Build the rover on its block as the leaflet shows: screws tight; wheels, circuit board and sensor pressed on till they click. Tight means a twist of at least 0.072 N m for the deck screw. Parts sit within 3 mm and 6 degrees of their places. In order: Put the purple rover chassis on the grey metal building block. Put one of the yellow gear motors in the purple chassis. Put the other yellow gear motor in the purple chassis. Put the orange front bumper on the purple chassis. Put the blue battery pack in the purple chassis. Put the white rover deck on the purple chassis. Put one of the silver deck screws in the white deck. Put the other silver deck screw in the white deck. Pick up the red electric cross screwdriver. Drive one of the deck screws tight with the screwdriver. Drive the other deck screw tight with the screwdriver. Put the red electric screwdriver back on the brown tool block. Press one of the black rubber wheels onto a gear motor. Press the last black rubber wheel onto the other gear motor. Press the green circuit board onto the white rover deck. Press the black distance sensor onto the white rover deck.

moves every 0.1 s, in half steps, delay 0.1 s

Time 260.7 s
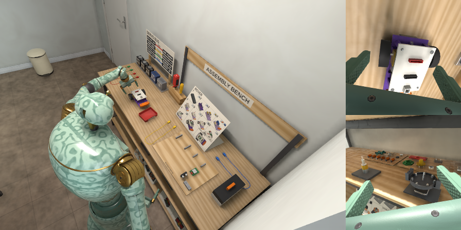C548 R491826372543507590589481459110e487761290 L432774557527594518578467553110e370724491

L512528497
L508520499
L506518500
L506516500
L506514500
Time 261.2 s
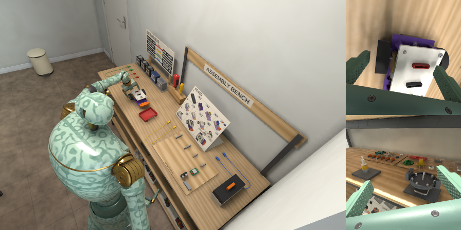C548 R492826372543507590589481459110e487761290 L435781557527594520578467553110e373727491

L504508499
L502502499500500500460
hold
L503498501
hold
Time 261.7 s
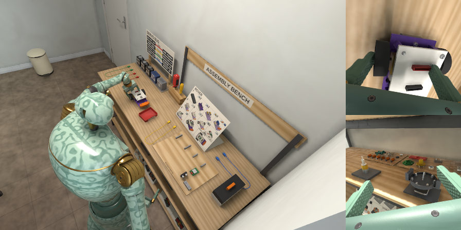C548 R492826372543507590589481459110e487761291 L436782557527594520578466553085e374727491

hold
hold
hold
hold
L500508500500500500524
hold
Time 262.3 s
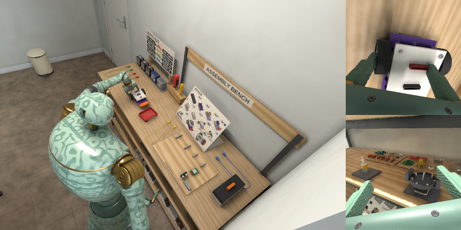C548 R491827372543507590589481459110e487761291 L436782557527594520578467553102e374727491

hold
hold
hold
hold
hold
L491482499
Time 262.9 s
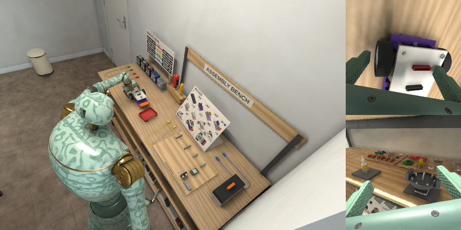C548 R492826372543507590589481459110e487761290 L436783557527594520578467553108e374727491

L486462497
L487444484498496501500
L498438467499494503462
L521450440502490506500
L548470419504488505500
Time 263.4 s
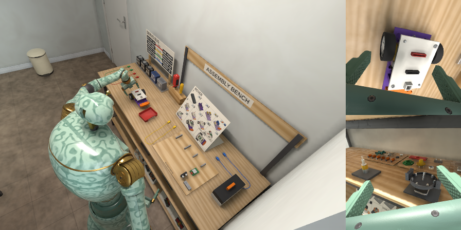C548 R491826372543507590589481459110e487761290 L436770550524595522576467556076e367723491

L560482407501488504500
L561484405498488501500
L563484404495490498500
L564484402490492495500
L564484402483494494500e538498504
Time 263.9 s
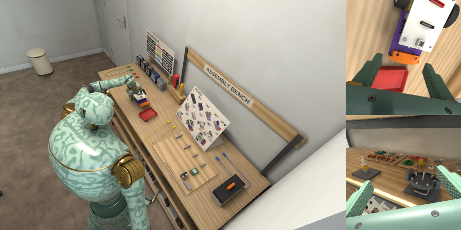C548 R492826372543507590589481459110e487761290 L452765525523595523570468564070e371724492

L564484400477494496500
L560486406475496497500
L555486412478496498500
L543488434485496500500
L527492455489498500500
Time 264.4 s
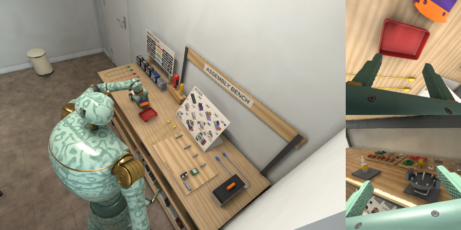C548 R492826372543507590589481459110e487761290 L466762502524597506566479572070e382724492

L513496478
hold
hold
hold
B501499497
B505497487
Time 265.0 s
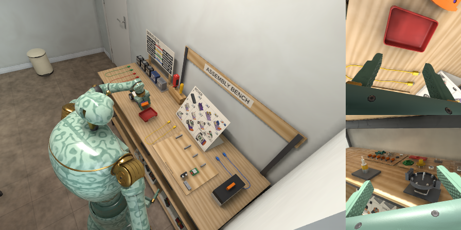C548 R492826372543507590589481458110e487761290 L468761499524597504566481573070e384724492

B510495472
B514492458
B518489446
B521487436
B524486430
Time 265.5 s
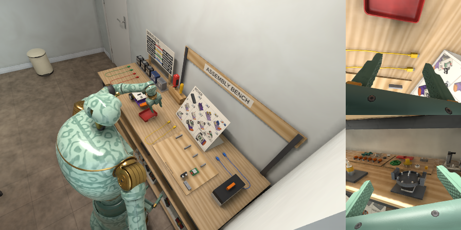C548 R500826362558507581581481444110e482761282 L498761491525597500577481561070e414724497

B525485426
B525485426
B524485429
B521486436
B518489446
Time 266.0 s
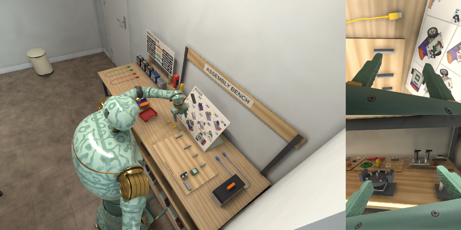C548 R511827343577507564564481425110e473761271 L543762468523597493590481539070e463724496

B515492457
B510495471
B505497486
L496498500
hold
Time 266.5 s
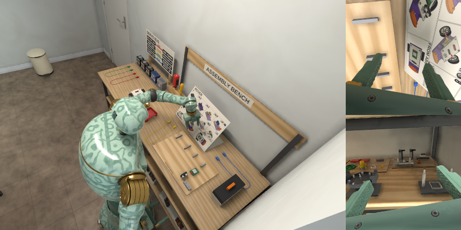C548 R513826336582507556556481420110e469761267 L556761458523597491593481530070e480724493

hold
hold
hold
hold
L522490485500498500500
L550480468501494497500e548480470
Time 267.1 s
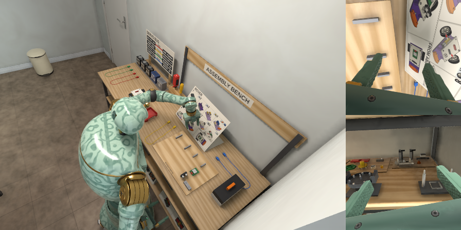C548 R513826336582507556557481420110e469761267 L556761458523597491593481531070e481724492

L566472444504492494500e563468458
L568470426505490491500e567462452
L560474412506488489500e563464447
L547480402504488488500e554470446
L531486393499490487500e546474448
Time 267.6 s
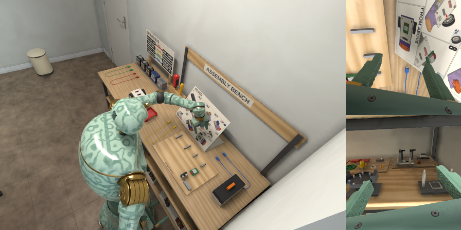C548 R513826336582507556557481420110e469761267 L573755440529596497589474538070e498715479

L516494388496492491500e539488446
L503504387492494497500e536504443
L494512386488494503500e531506443
L479526392485496510500e525508449
L464538402484498515500
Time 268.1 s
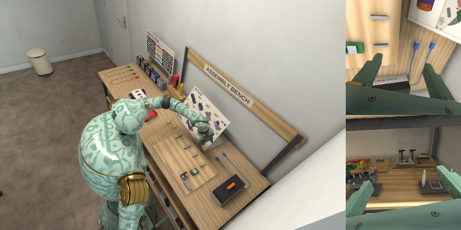C548 R513826336582507556557481420110e469761267 L575756410532594493585474545070e507714464

L448558422486498518500
L437570439487498522500
L443578454487498520500
L456578464490498517500
L475564475494498511500
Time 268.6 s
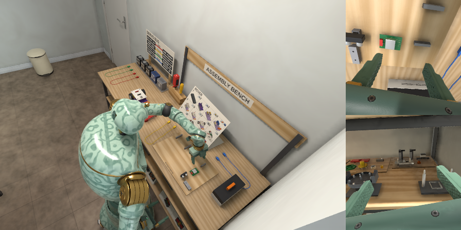C548 R513826336582507556557481420110e469761267 L561773392516597482587495549070e506727458

L492544486
L500522494
L499508498
hold
hold
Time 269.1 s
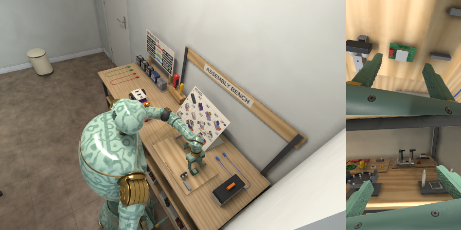C548 R513826336582507556557481420110e469761267 L559781389512597480587499550070e505731456

L502518493500496500500
L503538486500494500500
L502542484
L503532490500496500500
L502524495
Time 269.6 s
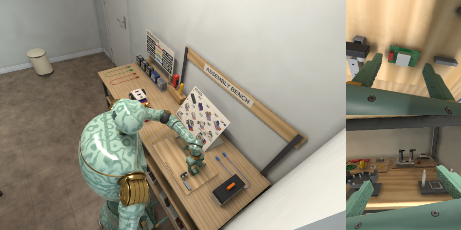C548 R513827336582507556557481420110e469761267 L560788387513597481585499552070e505735452

L503518497
L503516497
L501514497
L501512497
L501508497
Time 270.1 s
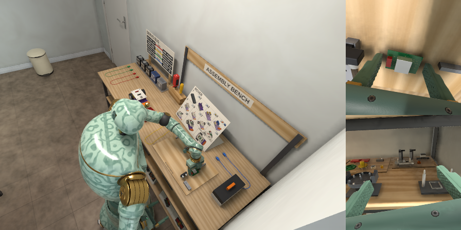C548 R513826336582507556557481420110e469761267 L561793386513597481585499553070e504737450

L499504498
hold
hold
hold
L500500500500500500474
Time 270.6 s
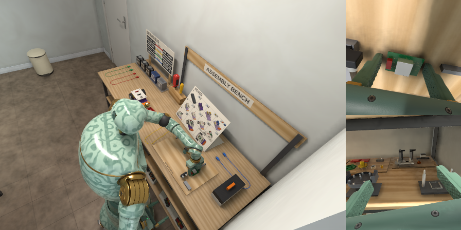C548 R513826336582507556557481420110e469761267 L561794386513597481585499553070e504738450

hold
hold
hold
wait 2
L500480500
L501460502500502500500
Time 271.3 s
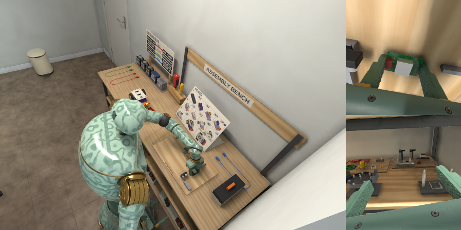C548 R513827336582507556557481420110e469761267 L561794386513597481585499553055e504737450

L499436513500506500500
L496420527502512499500
L494424556504516499500
L491436581505518496500
L484446596509520494500
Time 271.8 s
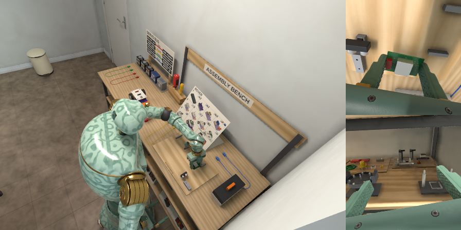C548 R513827336582507556557481420110e469761267 L560777394513597481589497545055e505726462

L480452602510520492500
L476458602510520492500
L470464604512520493500
L464470605514520492500
L461474603514520492500
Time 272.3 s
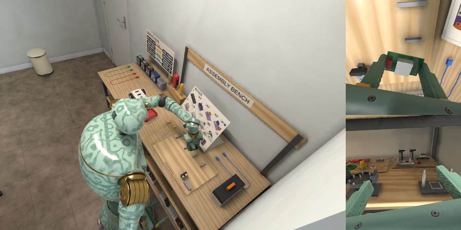C548 R513826336582507556557481420110e469761267 L554765421518598488595486528055e493717483

L457476603516520492500
L453482604517518493500
L450486603517518495500
L448490602518520497500
L443492600518520497500
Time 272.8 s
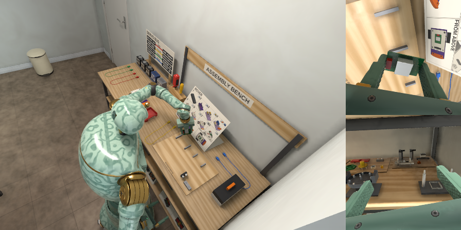C548 R513826336582507556557481420110e469761267 L542760448524597498597477508055e474710500

L440494599519520499500
L440498599520520501500
L440500599519520503500
L437500598515520505500
L437500596514522508500
